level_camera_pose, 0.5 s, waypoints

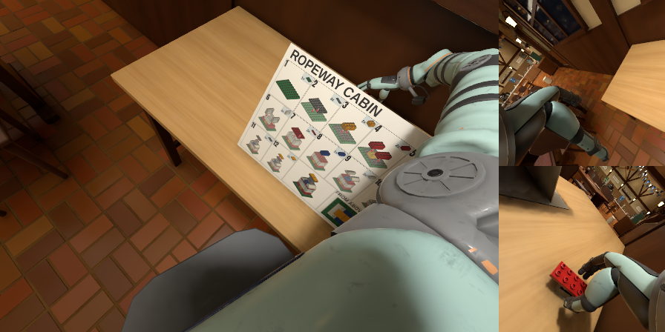R 453 539 507, 0 100 0, -89 0 46, 46, tips 13 10 104, 17 69 105, 3 69 105. L -188 93 249, 0 100 0, 49 0 -87, 81, tips 13 10 103, 18 -89 104, 3 -90 105. Base. Head -30 55. Camera 1272, 9 91 41, 99 -10 0
R613635377500600500411500546046t500500500i500500500m500500500 L453523312500600500549500413081t500500500i500500500m500500500 B500500500 E500500

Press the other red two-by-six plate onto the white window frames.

R613635377500600500411500546045t500502500i500497500m500497500 E501500
